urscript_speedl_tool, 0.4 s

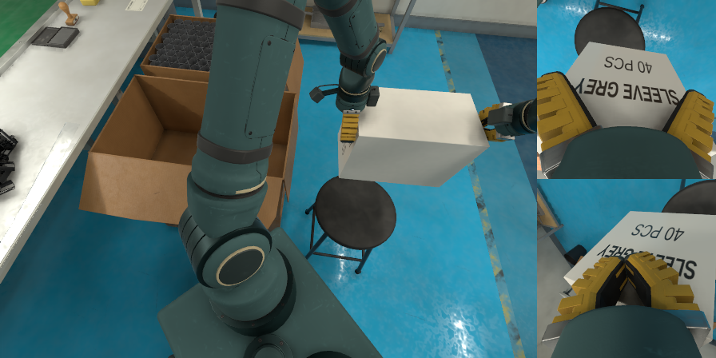R 524 503 422, -13 86 49, -10 49 -87, 0. L 202 524 456, 9 100 -2, 11 1 99, 87. Camera 1388, 0 88 48, 100 0 0

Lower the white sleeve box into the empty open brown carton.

speedl(in_tool([-0.160, -0.089, -0.050, -0.01, 0.02, 0.02]), a=5) # right
rq_move(255) # right
speedl(in_tool([0.134, 0.042, -0.130, 0.00, 0.00, 0.02]), a=5) # left
rq_move(1) # left
